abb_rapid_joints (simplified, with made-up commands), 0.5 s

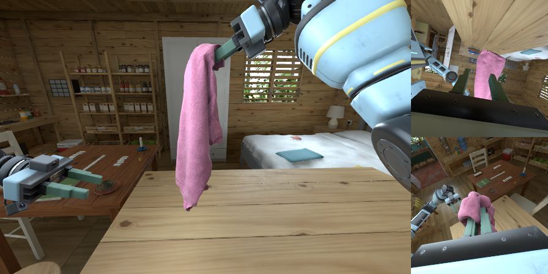R joints 143 4 -36 35 -89 89 -27, 628 -16 1382, 29 81 -50, 94 -34 0, 7. L joints 88 59 -33 90 135 -80 -56, 527 271 1104, 7 -95 -31, 100 7 0, 44. Torso joints 378. Base. Head 0 18. Camera 218 0 1325, 95 0 -31, 0 -100 0
T_ROB_R: MoveAbsJ [142.9,3.8,-36.5,34.6,-89.2,88.9,-27.1], v10, fine, tool0;
T_ROB_R: g_MoveTo 6.8;
T_ROB_L: MoveAbsJ [87.7,58.8,-33.2,89.6,134.9,-79.9,-56.2], v10, fine, tool0;
T_ROB_L: g_MoveTo 43.6;
Set_torso [378.4];
Set_base [0.0,0.0,0.0];
Set_head [0.0,18.0];

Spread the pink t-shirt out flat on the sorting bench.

T_ROB_R: MoveAbsJ [142.8,3.8,-36.5,34.7,-89.2,88.8,-24.0], v10, fine, tool0;
T_ROB_R: g_MoveTo 6.4;
Set_base [0.0,-0.1,0.0];
